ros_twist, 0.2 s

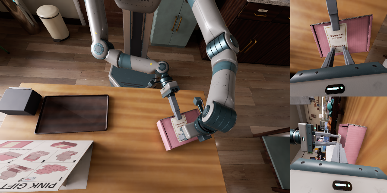R 713 292 889, 89 40 -21, -19 -9 -98, 0. L 798 325 887, 5 2 -100, -41 91 0, 34. Base. Camera 919 86 1482, -44 5 -90, -10 99 11

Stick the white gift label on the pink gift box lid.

right_twist: {linear: {x: 0.000, y: 0.000, z: 0.000}, angular: {x: 0.00, y: 0.00, z: 0.00}}
right_gripper: {position: 0.004}
left_twist: {linear: {x: -0.003, y: 0.002, z: -0.008}, angular: {x: 0.00, y: 0.00, z: 0.00}}
left_gripper: {position: 0.034}
cmd_vel: {linear: {x: 0.000, y: 0.000}, angular: {z: 0.00}}
